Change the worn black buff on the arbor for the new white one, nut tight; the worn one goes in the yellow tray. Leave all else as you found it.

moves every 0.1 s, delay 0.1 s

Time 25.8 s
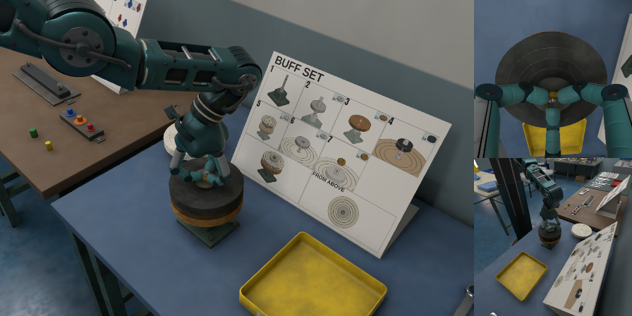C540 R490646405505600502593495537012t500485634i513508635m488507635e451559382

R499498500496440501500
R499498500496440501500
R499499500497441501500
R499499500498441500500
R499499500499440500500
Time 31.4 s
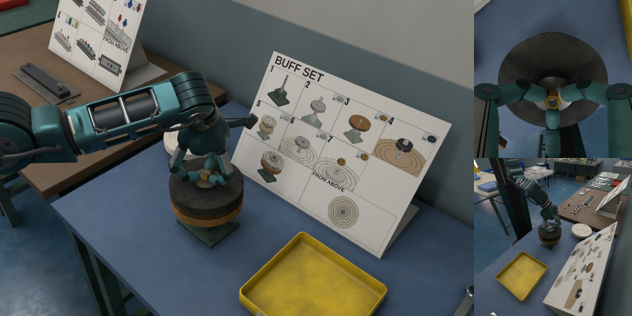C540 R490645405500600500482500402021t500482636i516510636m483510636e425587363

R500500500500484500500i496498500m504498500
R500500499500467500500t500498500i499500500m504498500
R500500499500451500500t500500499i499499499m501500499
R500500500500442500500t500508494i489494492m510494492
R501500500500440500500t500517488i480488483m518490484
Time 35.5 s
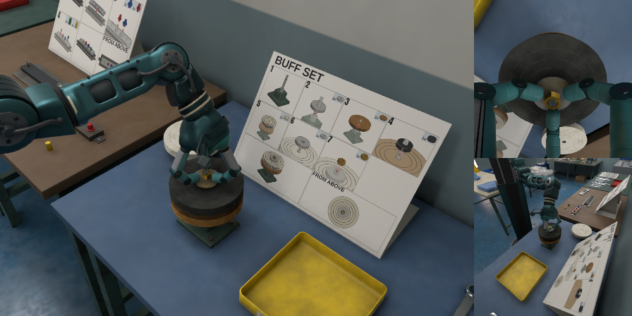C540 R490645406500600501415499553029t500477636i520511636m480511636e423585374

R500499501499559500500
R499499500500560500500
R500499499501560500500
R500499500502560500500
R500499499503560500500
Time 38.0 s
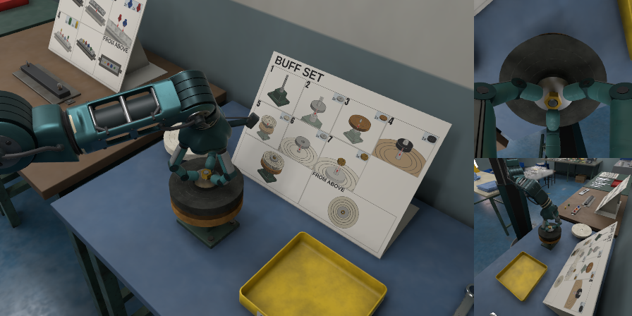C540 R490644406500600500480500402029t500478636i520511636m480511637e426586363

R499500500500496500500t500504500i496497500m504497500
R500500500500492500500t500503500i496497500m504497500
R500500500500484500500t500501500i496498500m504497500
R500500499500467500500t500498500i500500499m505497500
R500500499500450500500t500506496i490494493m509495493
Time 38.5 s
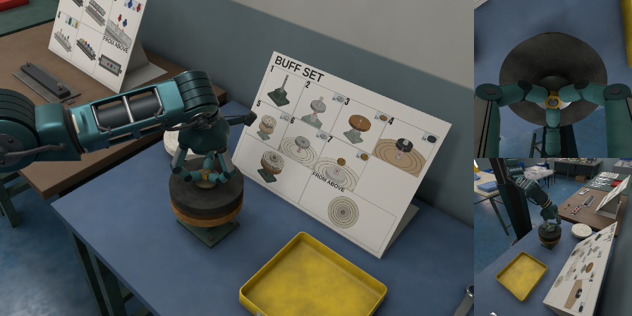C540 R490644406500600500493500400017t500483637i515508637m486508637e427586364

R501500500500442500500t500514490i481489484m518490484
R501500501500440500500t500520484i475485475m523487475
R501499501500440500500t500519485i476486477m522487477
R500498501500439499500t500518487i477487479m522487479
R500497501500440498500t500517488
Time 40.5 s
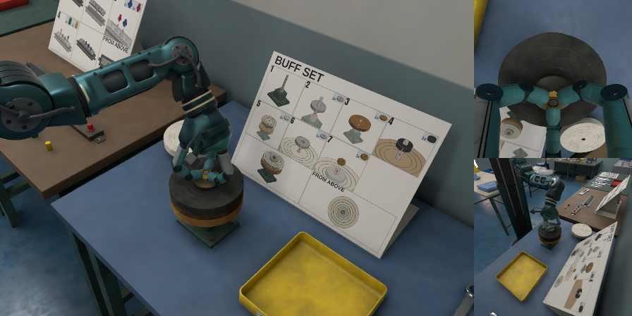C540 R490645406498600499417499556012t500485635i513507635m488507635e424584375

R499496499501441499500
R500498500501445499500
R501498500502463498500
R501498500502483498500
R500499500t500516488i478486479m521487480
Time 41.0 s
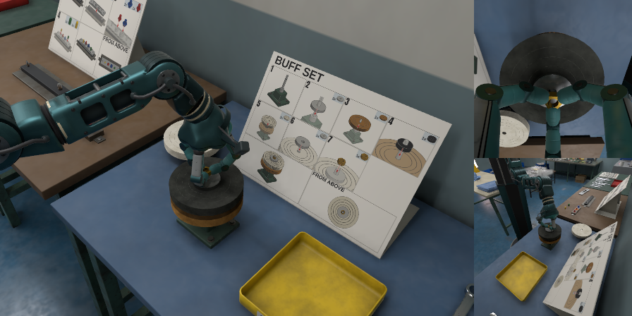C540 R490643406499600499406499466012t500486634i513507635m488507635e418589366

Rt500513491i482488484m517489485
Rt500511493i484489486m516490487
R500494500500502500500i484489486m516490487
R499488500500504500500i484489486m516490487
R490484501500507500500i484489486m516490487
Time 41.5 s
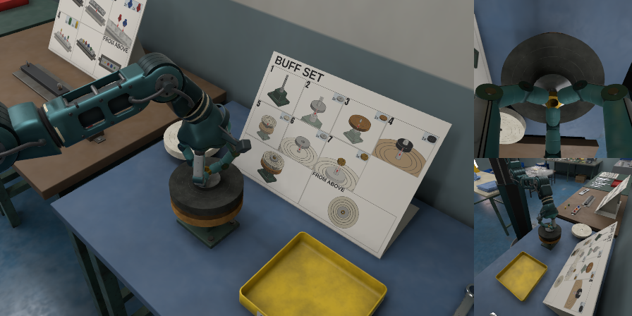C540 R490642406500600500407500464013t500485635i513507635m488507635e417590365

R477485503500510500500i484489486m516490487
R461490505500508500500t500512491i482488484m517490485
R450496507t500514490i480487482m519488483
R445499507500501501500t500516488i478486479m521487480
R444500507t500517487i477485477m522487478
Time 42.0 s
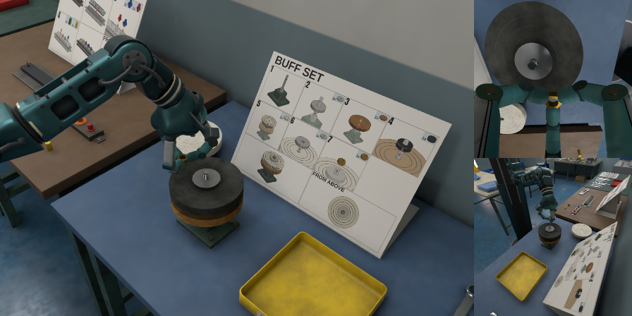C540 R479636407501600500403501475013t500485635i513507635m488507635e408593363

R445504506i477485478m522487479
R447510507i478485478m522487479
R457525506i478485478
R470540504t500516488i478486479m521487480
R484551502t500514490i480487482m519488483
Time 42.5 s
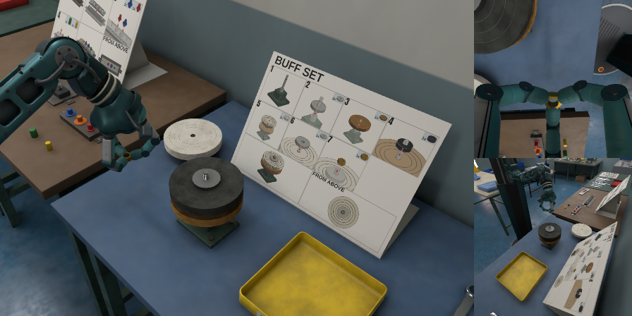C540 R449641410501600500403501475012t500486634i513507635m488507635e393596354

R494554501t500512492i483488485m517490486
R498555500t500514490i481487482m519488483
R499554500t500516488i479486479m521487480
R499547500i478485478m522487479
R499537500i478485478m522487479
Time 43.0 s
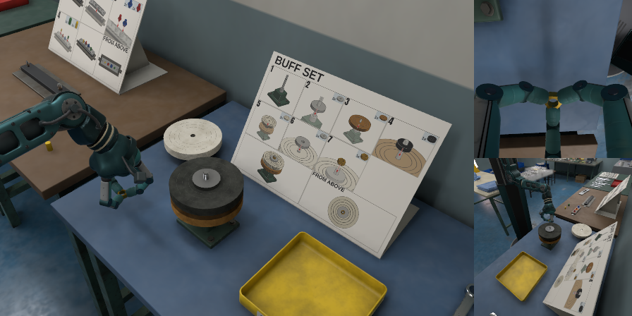C540 R444668411499600500403499475012t500485635i513507635m488507635e392596353

R500526500i478485478m522487479
R501517501i478485478m522487479
R500509500i479485479m521487480
Rt500513491i483487484m517489485
Rt500512492i483488486m516490486
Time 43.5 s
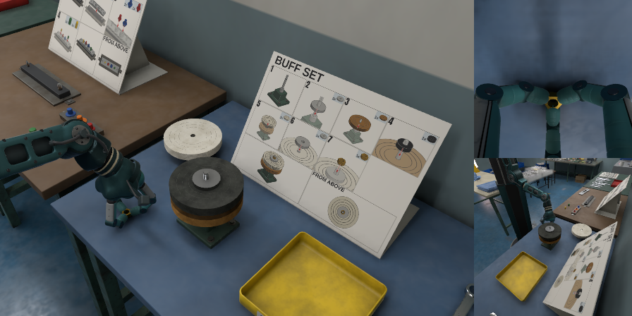C540 R444681411500600500403500475012t500485634i513507635m488507635e394596356

Rt500514490i481486483m519488483
Rt500513491i483488485m517489485
Rt500506497i492494495m508495495
R500500500500499500500t500499500i499500500m501500500
R500499500t500499500i501500500m499500500
R500498499500500500500t500498500i501501500
R500492499t500498499i501501499m499501499
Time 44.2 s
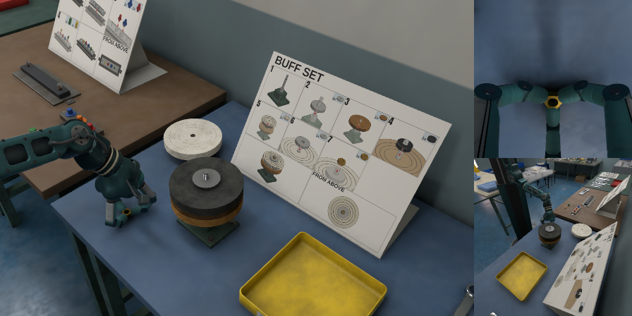C540 R444681411500600500403500474016t500483635i514508636m487508636e394596356

R500484500t500496499i503502499m496502499
R500471500t500489501i509505500m489506500
R500461500t500485503i514508502m485509502
R501451500t500487504i513508505m487508505
R500446500m492505505
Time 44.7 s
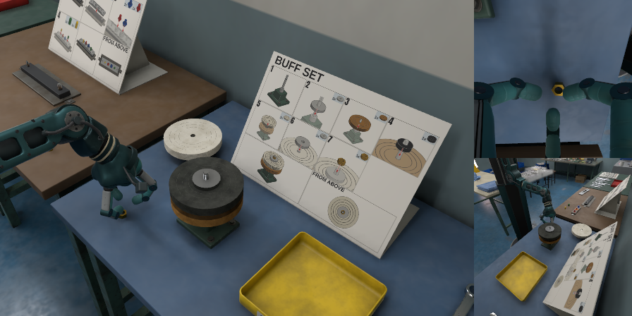C540 R444670411500600501403501475036t500473636i522513636m478513636e392596353

R504444500t500497502
R508445499
R522453497499501501500
R537464496499502500500
R549479495499503500500t500499501
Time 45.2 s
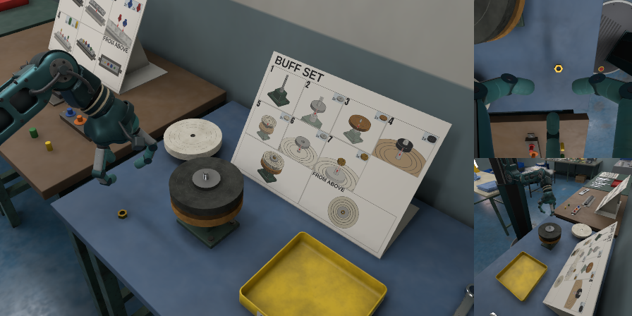C540 R448643410500600501403500475053t500465640i530518640m469518640e393596353

R554492495
R557499494500502500500
R557501493500503500500
R552502493
R545504494
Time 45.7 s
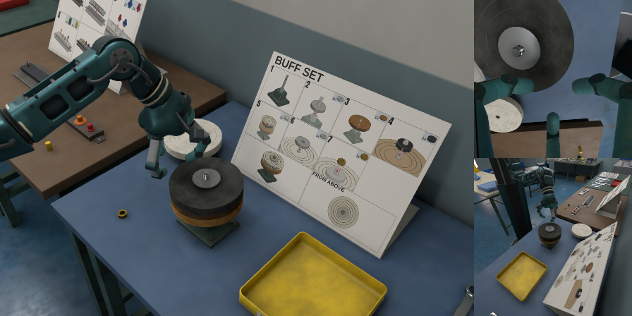C540 R476638408499600500402499479054t500465641i530518640m469518641e408593364

R532507496
R518511498
R506509499
hold
hold
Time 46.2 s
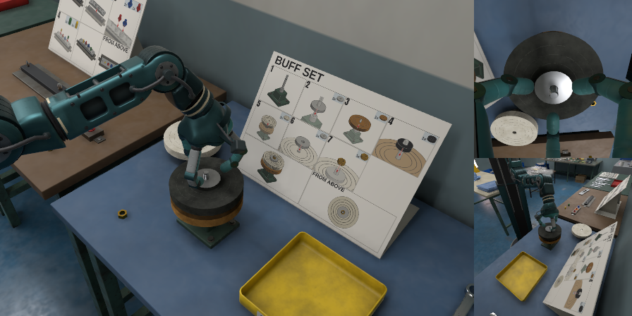C540 R490641406499600500402499480054t500464641i530518640m469518641e418589367

hold
hold
hold
R500500501
R500500501
hold
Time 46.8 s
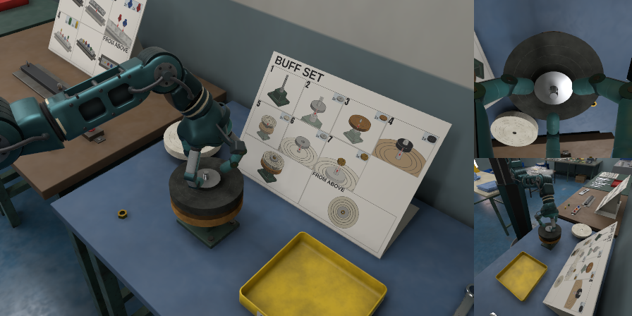C540 R490641406500600500402500480054t500464641i530518640m469518641e418589367

hold
R501506499
R501513498
R500515497
R500512498
hold
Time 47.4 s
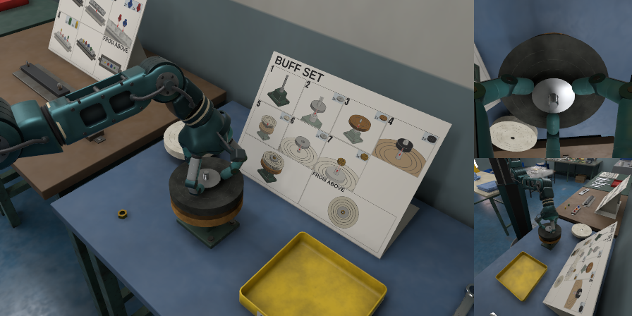C540 R490646405500600500402500480054t500464641i530518640m469518641e418589367

R500502500
hold
R500502500500500500500
hold
Rt500502498i497498497
Rt500505496i495497496
R500503500
R500504499t500501500i499500500m501499500
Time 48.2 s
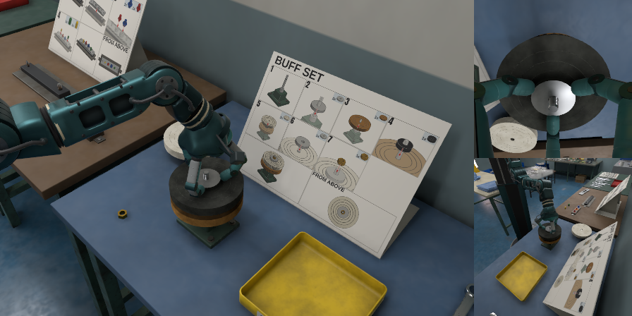C540 R490647406500600500402500480051t500467639i529517638m469518640e417589366

R500504499t500503500i495497498m508495497
Rt500508498i489494495m514492494
Rt500511496i485492493m517490493
hold
Rm515492494
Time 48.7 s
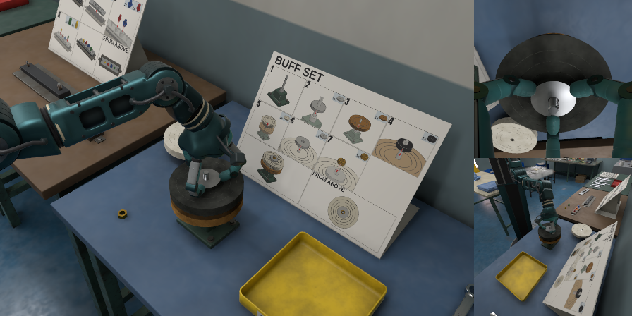C540 R490647406500600501402500480048t500468638i527516637m471517638e417589366

hold
hold
R500496499
R500489500
R500480501
R498475502
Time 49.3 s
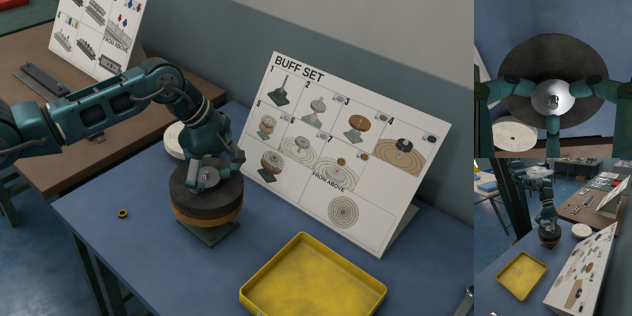C540 R490645406500600500402500480047t500468639i527515637m472516639e417589366

R489477508500503500500
R478482517500506500500
R467490525500508500500
R460496531500509500500
R456500533500510501500
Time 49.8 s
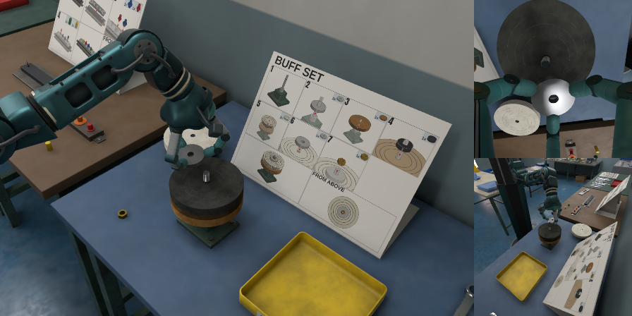C540 R480636413501600500401501489047t500468639i527515638m472516639e414590368

R456500534500510501500
R457504533500509500500
R459511531500509500500
R468527524500508501500
R479540517500506501500
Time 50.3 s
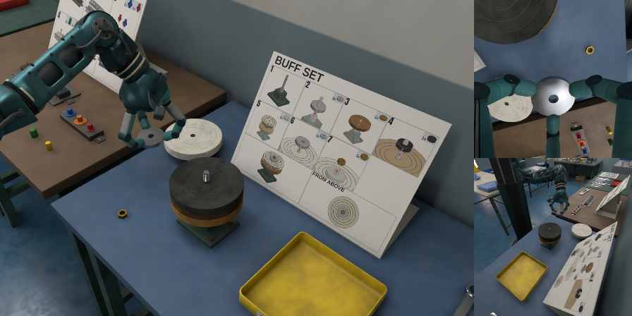C540 R458639429501600500400501506047t500468639i527515638m472516639e406591374

R489550508500504501500
R495553503500503500500
R498554500
R500551500
R500544500
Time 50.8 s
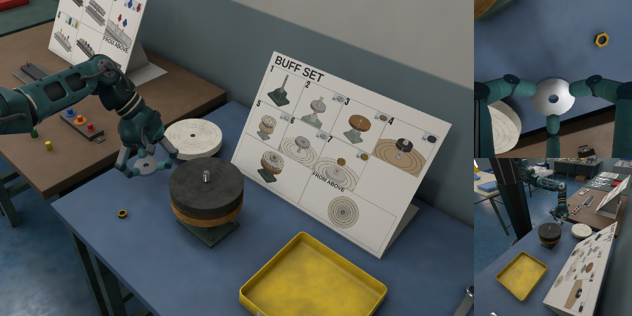C540 R453666432500600499401500512047t500468639i527515638m472516639e405589379

R501535501
R501524501
R500515500
R500507499
Rt500511494i487492495m513492494
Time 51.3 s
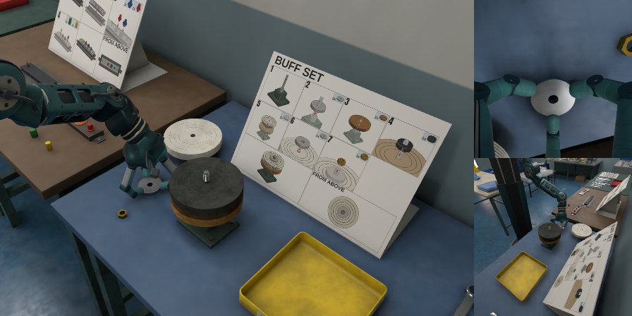C540 R454679433500600499401500511047t500468639i527516636m472516639e410583388

hold
hold
Rt500506498i493496499m507496498
R499503499t500500501i499500500m501500500
R500501498501500500500t500499501i500500501m499500502
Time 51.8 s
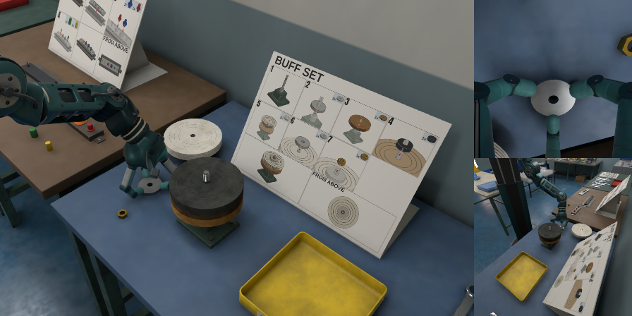C540 R454679433500600499401500511048t500468639i527516635m472516639e411583389

R500498498t500499502i501501502m499501502
R500492498500501500500t500498504i502501504m499501504
R499483499500502500500i503502505m498501505
R499471499500502500500t500494506i506503510m496503507
R499461499500502500500i505503508m497502503
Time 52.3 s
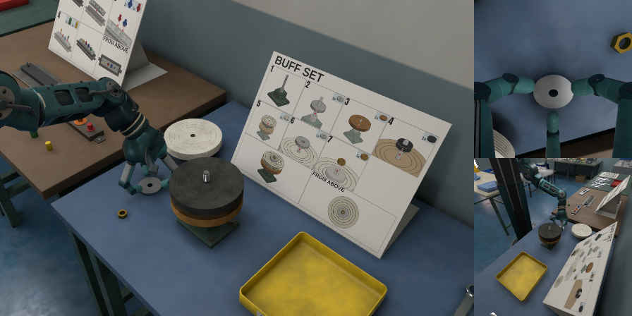C540 R454675433500600500401500513054t500465644i530517640m469518645e409586385

R499453500
R500448500
R502446499m499501500
R507447495
R517453487
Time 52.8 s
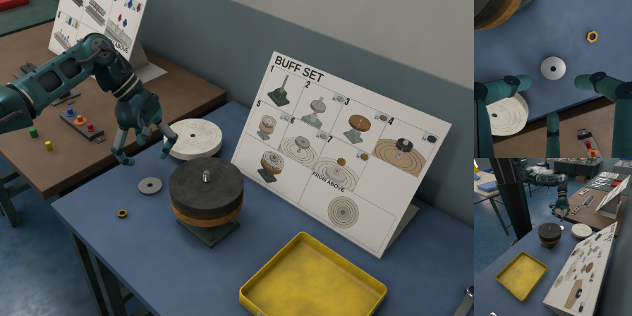C540 R454649432500600500401500515063t500460648i534520647m466520647e405590377

R528462478
R538477471
R544491468
R546498466
R545500467
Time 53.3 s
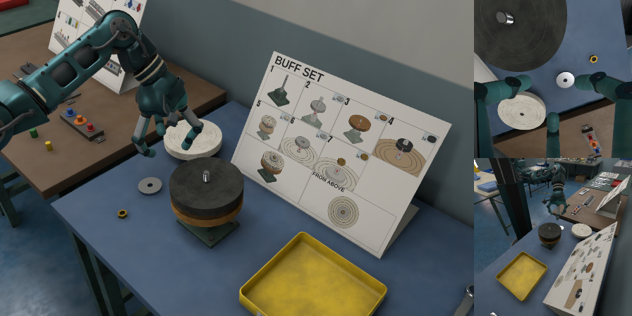C540 R471636420500600500401500515063t500460647i534520647m465520647e410590374

R540500470
R534500474
R525500481
R517500487
R508500493
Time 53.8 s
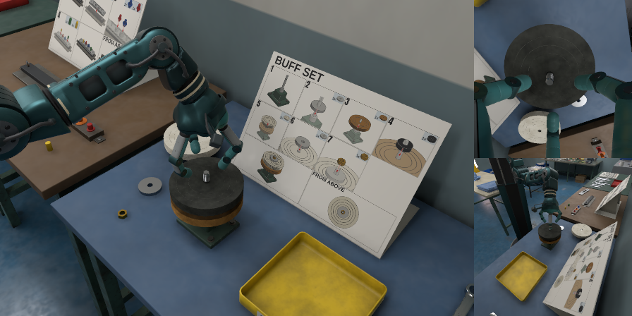C540 R489636407499600500401499514063t500460647i534520647m465520647e419588371

R503499498
hold
hold
Rt500496501i503502501m497502501
Rt500479504i518510504m482510504
Rt500455501i536521502m463521502
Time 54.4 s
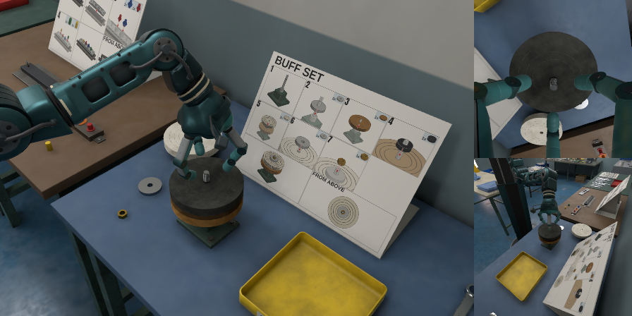C540 R490636406500600500401500515064t500459648i535520647m465520647e420587370

Rt500442490i550529493m450529493
Rt500452484i545526486m456525486
Rt500474487
Rt500490494m488507492
Rt500492494
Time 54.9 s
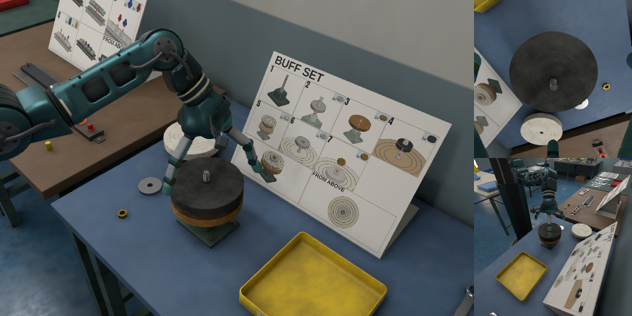C540 R490636406500600500401500515148t500400642i591552640m410552640e420587370

Rt500495495
Rt500499498
R500504500t500499499e499505500
R500513500e499513500
R500521500e499520499
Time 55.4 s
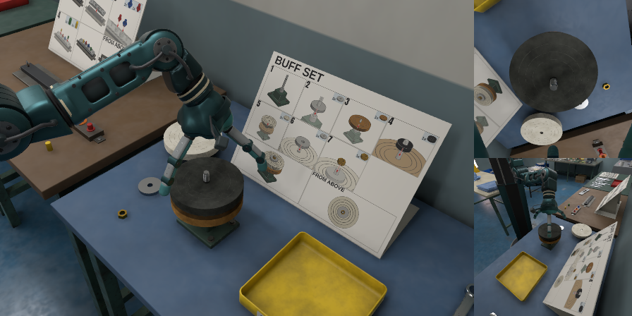C540 R490636406500600500401500515148t500392636i594554637m406554637e420588370

R500524500e499523499
R500524500e499523500
R500519500e500522500
R500510500e500514500
hold
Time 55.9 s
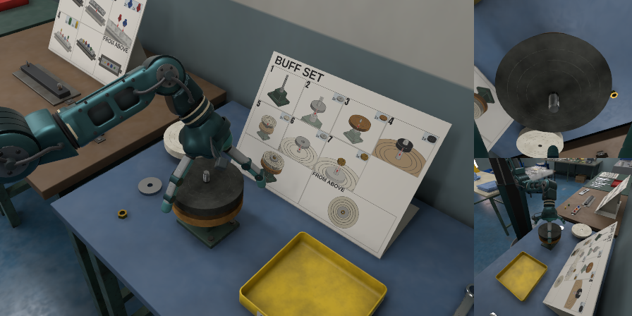C540 R490648406500600500401500515148t500391635i594554637m406554637e420599370

hold
hold
hold
Rt500502502i499499501m501499501
R500501500500501500500t500508506i493496504m506496504
Rt500513510i489494508m511494508
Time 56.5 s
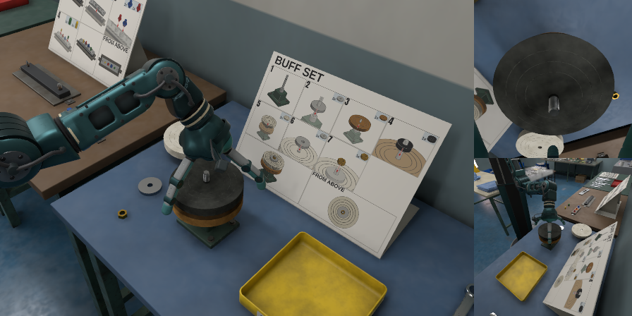C540 R490648406500600500401500515148t500392636i594554637m406554638e420600370

Rt500512509i489494508m510494507
Rt500510507i491495507m509495506
Rt500508506i490494507m509495506
Rt500508505i489494507m511494507
Rt500508505i489494505m510494506
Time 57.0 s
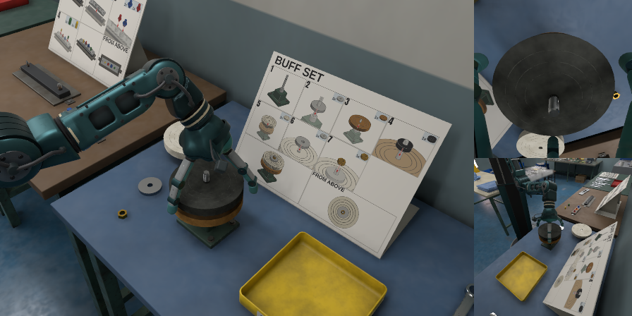C540 R490649406500600500401500515148t500406647i582547646m417548646e420600370

Rt500509503i490494503m509495504
Rt500507502i491495501m508495502
Rt500506500i500500501m510494500
Rt500501500i498499501m502499501
Ri488493504m509495504
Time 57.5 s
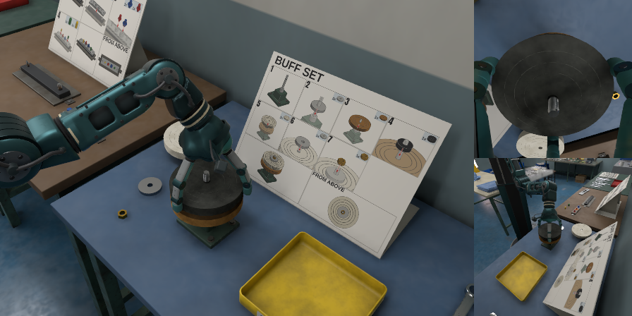C540 R490649406500600500401500515146t500418652i570541652m430540652e420600370

Rt500507503i476486505m518490506
Rt500514504i472483504m526486505
Ri473484504
R501499500
R501493500
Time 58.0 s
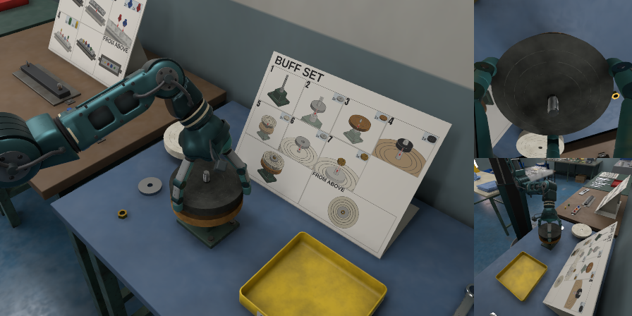C540 R490649406500600500401500515143t500419653i569540653m432539653e420600370

R501485500i474484504
R501477500i474484504
R501473500
R503473498
R507476495
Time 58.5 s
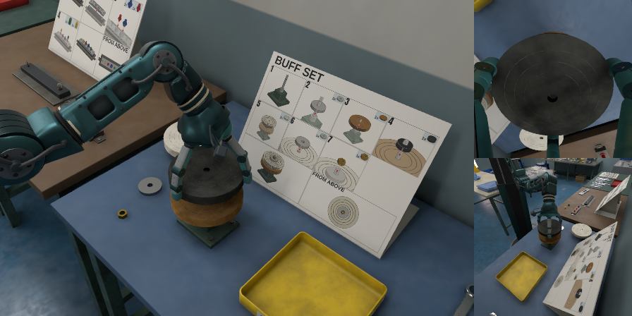C540 R490640406500600500401500515143t500419653i569540653m432539653e421599371

R519484484500502500500i475484504
R530492474500504500500i475484504m523486504
R538498466500506500500i475484504
R542498464500506500500i475484504
R541499463500506500500i475484504
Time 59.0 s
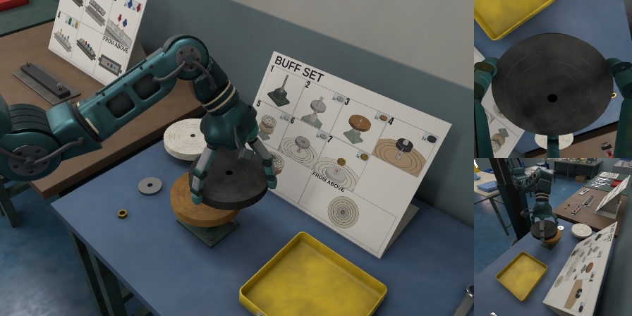C540 R504634395500600500402500522143t500419653i569540653m432539653e429596370

R541499464500506499500i475483504
R541499464500505499500i475483504
R541499464500505499500i475483504
R541499464500505499500i475483504
R540501464500505499500i475483504
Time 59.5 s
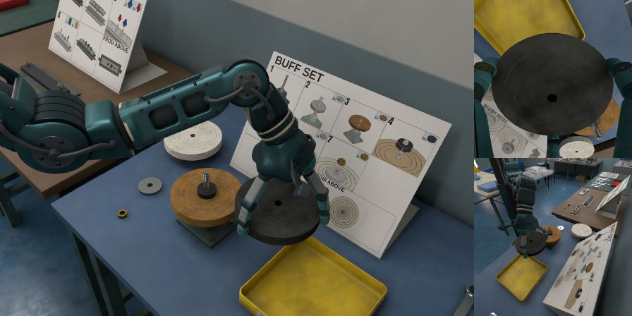C540 R525634376500600500405500531143t500419653i568540653m432539653e444587365

R536506468500505499500i476483504m523486504
R528512475500504499500i476483504m523486504
R517514486500503499500i476483504m523486504
R507513494t501514503i476483504m523486504
R501509499t501514503i476482504m523486504
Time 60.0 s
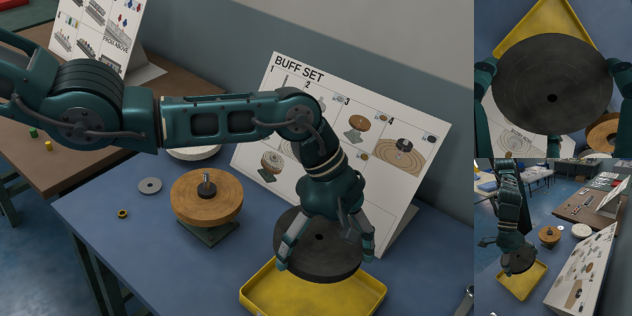C540 R540639364500600501407499537143t500419653i569540653m432539653e458572359

Rt501514503i476482504m523486504
R500500501t501514503i476482504m523486504
R500499501t501514503i476482504m523486504
Rt501514503i476482504m522486504
R500503500t501514503i476482504m522486504e501502501
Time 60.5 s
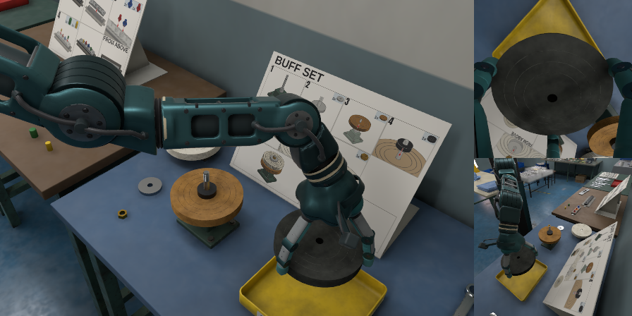C540 R540641364501600501407500537143t500419653i568540653m432539653e459571359

R500509500t501514504i476482504m522486504e501508501
R499516500t501514504i476482504m522486504e501516500
R500522500t501514504i477482504m522486504e501518501
R500526500t501514503i477482504m522486504e503517501
R500522500t501514503i477481504m522486504e502518501
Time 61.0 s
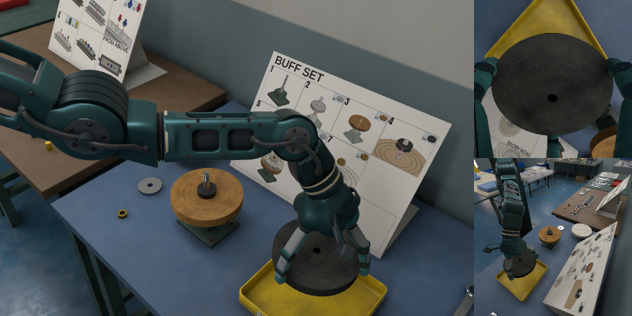C540 R540649364500600500407500537143t500419653i569540653m432539653e459576360

R500518500t501514503i477481504m522486504e500519500
R500517501t501514503i477481504m522486504e501519500
R500518500t501514503i477481504m522486504e501519500
R500519500t501514503i477481504m522486504e501520500
R500518500t501514504i477481504m522486504e500520500
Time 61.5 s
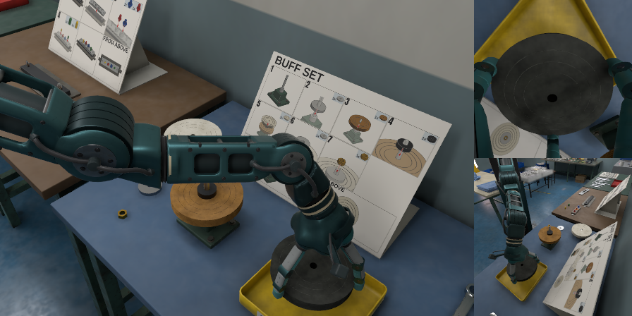C540 R540659364500600500407500537143t500419653i568540653m432539653e460585360

R500519500t501514504i477481504m522486504e500519500
R500519500t501514504i477481504m522485504e501519500
R500518500t501514503i477481504m522486504e500520500
R500518500t501514503i477480504m522485504e500520500
R500518500t501514503i477480504m522485504e500520500
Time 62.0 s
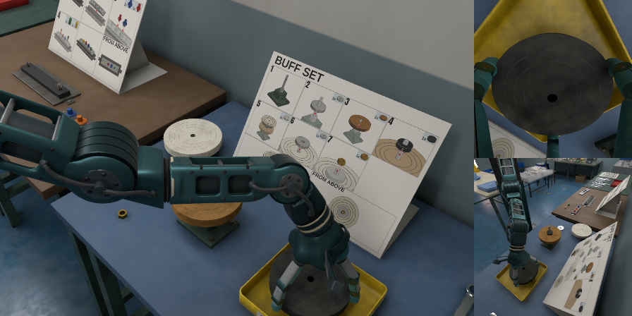C540 R540669364501600500407500537143t500419653i568540653m432539653e460595360

R500518500t501514503i478480504m522485504e500521500
R500513500t501514503i478480504m521485504e498524500
Rt501514504i478480504m521485504e499516500
Rt501514504i477480504m521485504
Rt501514504i478480504m521486504
